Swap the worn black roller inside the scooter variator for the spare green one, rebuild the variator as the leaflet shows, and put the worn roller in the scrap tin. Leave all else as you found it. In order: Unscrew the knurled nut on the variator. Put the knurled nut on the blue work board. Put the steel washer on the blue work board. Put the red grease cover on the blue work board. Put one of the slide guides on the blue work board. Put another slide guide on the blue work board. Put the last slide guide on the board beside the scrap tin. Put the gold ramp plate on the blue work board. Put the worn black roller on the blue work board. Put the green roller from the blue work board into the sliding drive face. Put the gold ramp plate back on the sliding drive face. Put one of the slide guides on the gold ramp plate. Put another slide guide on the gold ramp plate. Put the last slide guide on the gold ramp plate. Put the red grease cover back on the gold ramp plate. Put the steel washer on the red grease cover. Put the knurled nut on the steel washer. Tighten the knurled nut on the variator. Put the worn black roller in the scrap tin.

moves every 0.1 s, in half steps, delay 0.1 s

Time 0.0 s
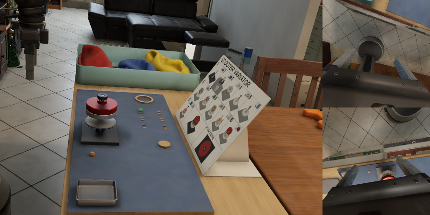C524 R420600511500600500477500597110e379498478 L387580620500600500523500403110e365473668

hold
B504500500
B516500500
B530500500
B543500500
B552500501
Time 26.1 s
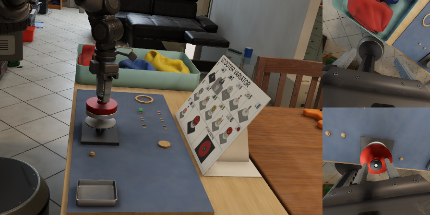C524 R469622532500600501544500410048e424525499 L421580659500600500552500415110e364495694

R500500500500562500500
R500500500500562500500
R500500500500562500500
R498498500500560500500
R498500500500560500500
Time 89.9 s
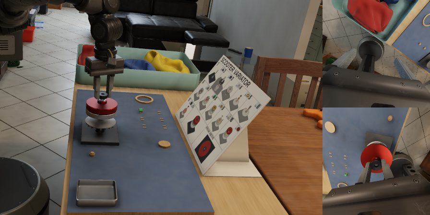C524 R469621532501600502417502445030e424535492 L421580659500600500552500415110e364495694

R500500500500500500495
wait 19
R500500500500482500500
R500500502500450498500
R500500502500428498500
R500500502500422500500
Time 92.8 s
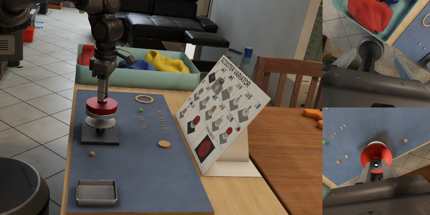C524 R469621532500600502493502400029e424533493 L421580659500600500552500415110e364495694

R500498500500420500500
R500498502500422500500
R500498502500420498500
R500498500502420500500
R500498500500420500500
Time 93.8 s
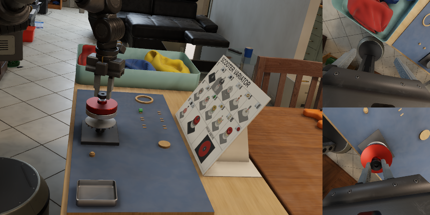C524 R469621532498600501599502486029e425530496 L421580659500600500552500415110e364495694

R500498500500420500500
R500498500500420500500
R500500502500438498500
R500500502500470500500
hold
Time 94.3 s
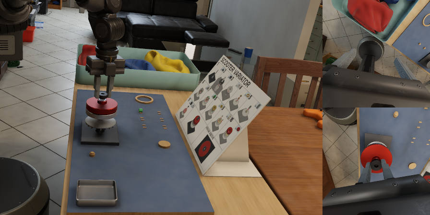C524 R469621532499600500585501553029e425528497 L421580659500600500552500415110e364495694

hold
hold
hold
R500498500
hold
R500500500
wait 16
R500500502500500500516
hold
hold
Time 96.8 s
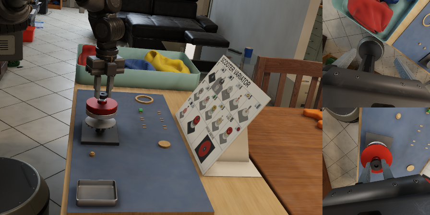C524 R469621532499600500583501556032e425528497 L421580659500600500552500415110e364495694

hold
hold
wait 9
R498498500500500500495
hold
R500500500500500500495
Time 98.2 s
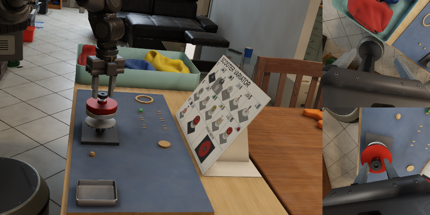C524 R469621532499600500583501556040e425528497 L421580659500600500552500415110e364495694

R500500500500500500495
R500500500
R500500500500500500495
hold
R500500500500500500495
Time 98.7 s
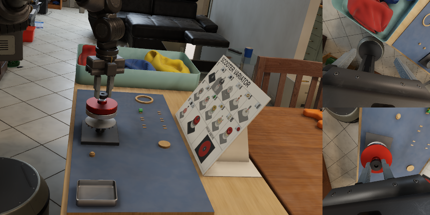C524 R469621532499600500583501556030e425528497 L421580659500600500552500415110e364495694

hold
R500500500500500500495
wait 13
R500500500500500500516
hold
hold
hold
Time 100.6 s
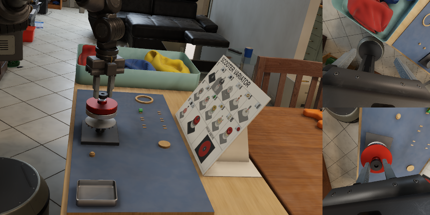C524 R469621532498600500583501556043e425528497 L421580659500600500552500415110e364495694

hold
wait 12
R500500500500506500500
R500500500500528500500
R500500500500550500500
R498498500498560500500
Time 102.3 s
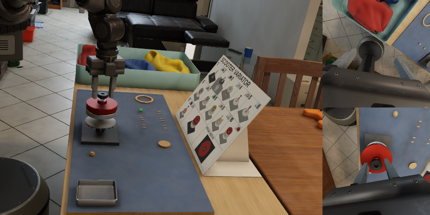C524 R469621532498600500590501544045e425528497 L421580659500600500552500415110e364495694

R498498502498562500500
R500500502500562500500
R500500502500562498500
R500500500498562498500
R500500500498562500500
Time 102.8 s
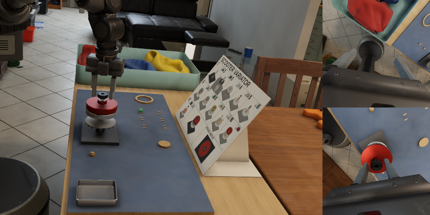C524 R469621532499600500599501487045e425530496 L421580659500600500552500415110e364495694

R500500500500562500500
R500500502500562500500
R500498500500562500500
R500498500498562500500
R498500500498562500500
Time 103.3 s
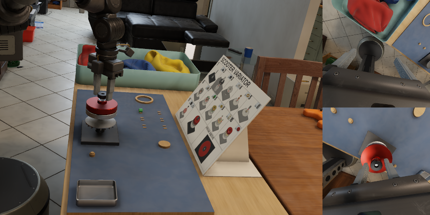C524 R469621532499600500575501434045e425531495 L421580659500600500552500415110e364495694

R498500500498562500500
R500500500500562500500
R500500500500560500500
R500500500498560500500
R500500500498562500500
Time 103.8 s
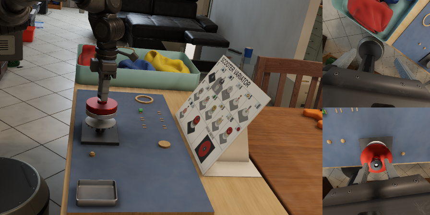C524 R469621532499600500527500404045e425532495 L421580659500600500552500415110e364495694

R498500500498562498500
R498500500500562498500
R500498500500562500500
R500498500498562500500
R500500500498562500500
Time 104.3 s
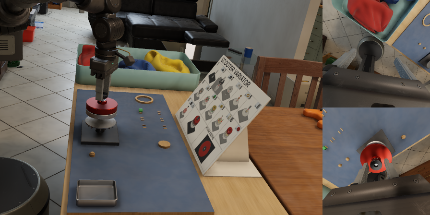C524 R469621532499600500470499405045e425533494 L421580659500600500552500415110e364495694

R500500502500562500500
R500500500500560500500
R500500500498562500500
R500500500498556500500
R500500502500534500500
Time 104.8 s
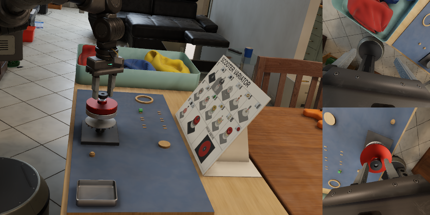C524 R469621532499600499423498437045e426534494 L421580659500600500552500415110e364495694

hold
hold
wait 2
R500500498
hold
R500498500
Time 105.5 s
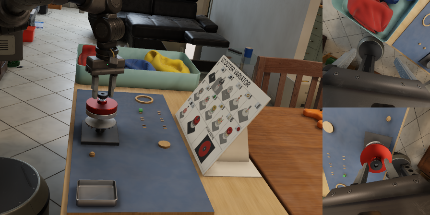C524 R469621532499600500417499444045e426535493 L421580659500600500552500415110e364495694

hold
hold
R500500500500500500495
hold
R500500500500500500495
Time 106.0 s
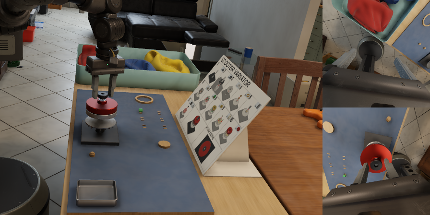C524 R469621532499600500417499444041e426535493 L421580659500600500552500415110e364495694

hold
R498500500500500500495
hold
R500500502500500500495
hold
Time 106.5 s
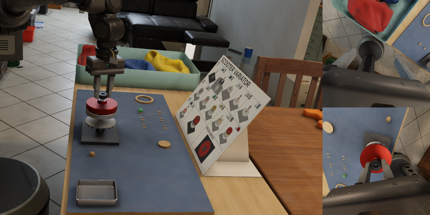C524 R469621532499600500417499444031e426535493 L421580659500600500552500415110e364495694

hold
hold
R500498500500500500495
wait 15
R500498500500498500500
R500498500500486500500
R500498500500474500500
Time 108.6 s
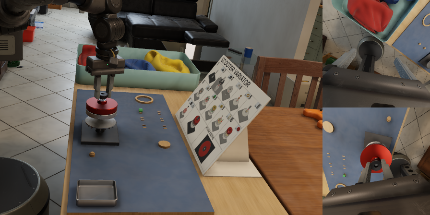C524 R469621532499600500418499443029e426535493 L421580659500600500552500415110e364495694

R500498500500470500500
R500498500500468500500
R500498500500468500500
R500498500500470500500
R500498500500470500500
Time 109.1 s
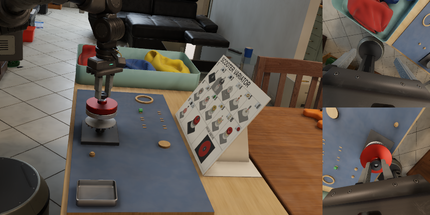C524 R469621532499600499437499422029e426534494 L421580659500600500552500415110e364495694

R500498500500468500500
R500498502500468500500
R500498502502470500500
R500498502502470500500
R500498500500470500500
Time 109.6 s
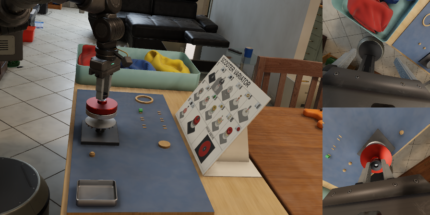C524 R469621532499600499462499407029e426534494 L421580659500600500552500415110e364495694

R500498500500468500500
R500498500502468500500
R500498502502470500500
R500498502500470500500
R500498502500468500500
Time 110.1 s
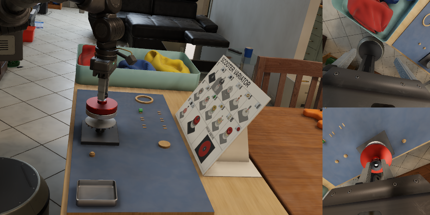C524 R469621532499600499490499400029e425533494 L421580659500600500552500415110e364495694

R500498502502472500500
R500498502502484500500
hold
hold
R500500500500492500500
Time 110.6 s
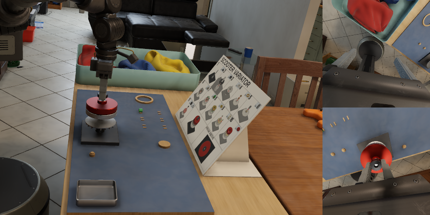C524 R469621532499600499507500400029e425533494 L421580659500600500552500415110e364495694

R500498502500466500500
R498498500502440500500
R498498500502428502500
R498498500502426502500
R498498502502426500500
